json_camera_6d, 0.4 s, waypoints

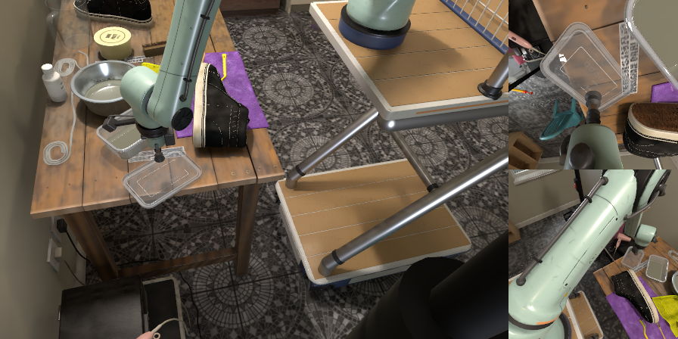R -225 -26 868, -7 64 77, -25 -76 61, 40. Camera 730, 7 -64 -77
{"arm": {"position": [-0.225, -0.026, 0.868], "rotation": [-0.966, 0.148, -0.213, -0.250, -0.755, 0.606], "gripper": 0.040}}

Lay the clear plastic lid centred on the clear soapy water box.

{"arm": {"position": [-0.224, -0.020, 0.870], "rotation": [-0.966, 0.148, -0.214, -0.250, -0.755, 0.606], "gripper": 0.040}}
